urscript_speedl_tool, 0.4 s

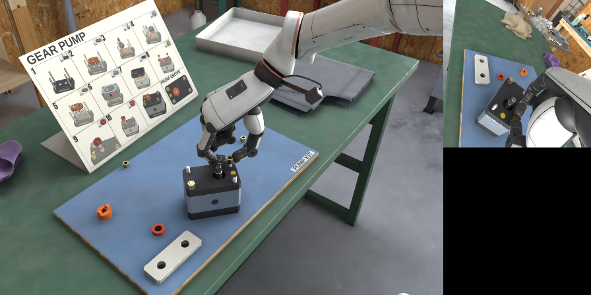R 13 602 669, -2 100 -1, -97 -3 -25, 0, tips 25 51 154, 26 81 156, 9 64 90, -15 60 80, -31 59 72. Base. Camera 708, 0 64 77, 100 0 0

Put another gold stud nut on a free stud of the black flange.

speedl(in_tool([0.000, -0.001, 0.013, 0.00, -0.02, 0.32]), a=5)
rq_move(255)
set_thumb([0.000, 0.000, 0.000])
set_index([0.000, 0.000, 0.000])
set_middle([0.000, 0.000, 0.000])
set_ring([0.000, 0.000, 0.000])
set_little([0.000, 0.000, 0.000])
set_base([0.000, 0.000, 0.000])
